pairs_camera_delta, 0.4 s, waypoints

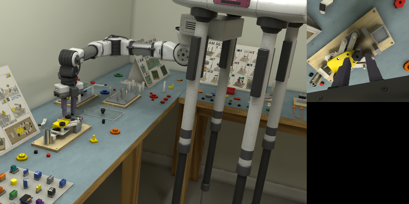R -346 39 1471, -8 94 34, 67 -20 71, 31. Base. Camera 661, 9 -94 -34

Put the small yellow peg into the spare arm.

position x=+82 y=+18 z=-45 rotation rx=-1.0 ry=+11.5 rz=+3.6 | base forward=-1 left=+0 turn_left=+0.0
